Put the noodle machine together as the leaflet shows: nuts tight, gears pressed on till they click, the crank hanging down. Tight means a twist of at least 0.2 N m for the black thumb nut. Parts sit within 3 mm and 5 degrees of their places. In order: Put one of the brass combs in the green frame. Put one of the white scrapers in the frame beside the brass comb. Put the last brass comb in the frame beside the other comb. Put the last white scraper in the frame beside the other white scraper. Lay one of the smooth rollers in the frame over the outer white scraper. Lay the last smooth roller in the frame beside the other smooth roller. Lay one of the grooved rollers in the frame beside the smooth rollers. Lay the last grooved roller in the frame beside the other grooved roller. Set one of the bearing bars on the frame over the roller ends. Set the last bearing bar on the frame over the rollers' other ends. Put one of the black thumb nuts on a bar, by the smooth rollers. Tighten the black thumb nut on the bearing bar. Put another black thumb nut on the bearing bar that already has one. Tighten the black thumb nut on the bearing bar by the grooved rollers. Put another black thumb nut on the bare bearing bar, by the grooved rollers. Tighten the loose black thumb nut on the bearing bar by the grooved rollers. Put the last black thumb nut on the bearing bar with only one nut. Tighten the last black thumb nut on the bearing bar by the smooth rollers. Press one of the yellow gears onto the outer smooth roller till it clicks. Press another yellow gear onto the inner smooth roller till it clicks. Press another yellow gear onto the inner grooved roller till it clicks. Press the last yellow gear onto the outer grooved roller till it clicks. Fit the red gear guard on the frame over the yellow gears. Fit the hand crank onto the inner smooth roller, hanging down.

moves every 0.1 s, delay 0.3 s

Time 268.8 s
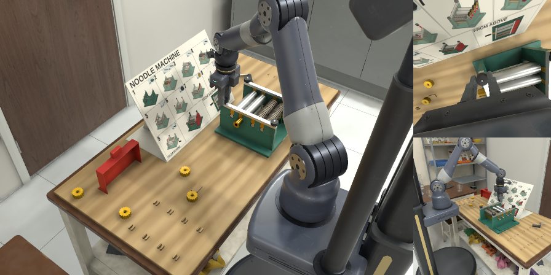C543 R522724531500600500576500566025e550610474

R500499498500558500500
R500499498500557500500
R500499498500557500500
R500499498500557500500
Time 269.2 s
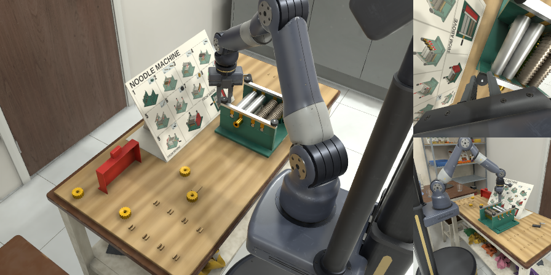C543 R522724531500600500599500486025e550610474

R500499498500557500500
R499499498500557500500
R499499498500558500500
R499499498500557500500
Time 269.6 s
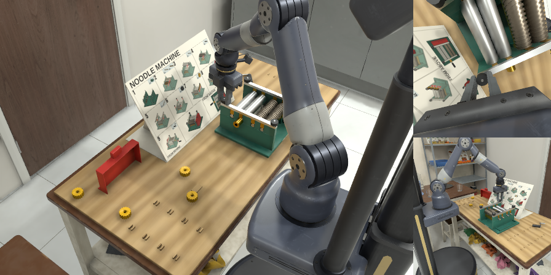C543 R522724531500600500554500416025e550610474

R499499498500557500500
R500499499500553500500
R500499499501548500500
R500499499501538500500
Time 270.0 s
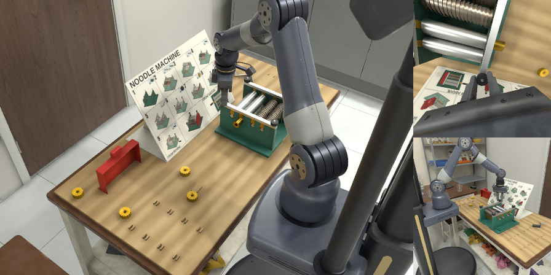C543 R522724531500600500471500404025e550610474

R500499499500526500500
R500499499500514500500
hold
hold
